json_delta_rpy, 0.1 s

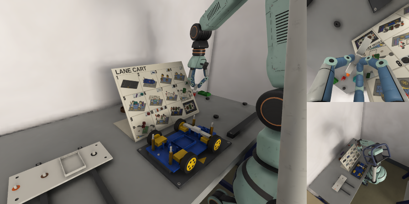R 352 -115 155, 1 -1 -100, 89 45 0, 9, tips 0 -16 145, 5 9 142, -5 9 142. Base. Camera -90 543 360, 71 -60 -37, -64 -77 0

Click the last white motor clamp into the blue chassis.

{"arm": {"position": {"x": -12.6, "y": 25.3, "z": -2.9}, "rotation": {"roll": 0.1, "pitch": 0.0, "yaw": -8.0}, "grip": 0.22}}
